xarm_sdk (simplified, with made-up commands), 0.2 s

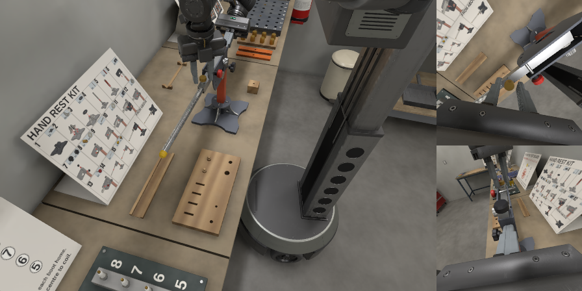R 383 -53 266, 22 88 -42, 97 -24 0, 0. L 428 141 296, -1 -2 -100, -92 -39 1, 32. Base. Camera 329 782 771, 5 -64 -77, -100 -9 1
right.set_servo_cartesian([382.6, -52.9, 266.3, 179.6, -65.1, 76.2])
right.set_gripper_position(0)
left.set_servo_cartesian([428.2, 141.5, 295.7, 179.2, -0.9, -66.9])
left.set_gripper_position(249)
base.move(0.0, 0.0, 0.0)

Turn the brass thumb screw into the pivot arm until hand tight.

right.set_servo_cartesian([382.7, -52.1, 266.2, 179.6, -65.1, 76.2])
right.set_gripper_position(1)
left.set_servo_cartesian([428.3, 142.0, 295.6, 178.7, -0.7, -45.5])
base.move(0.2, 0.0, 0.0)
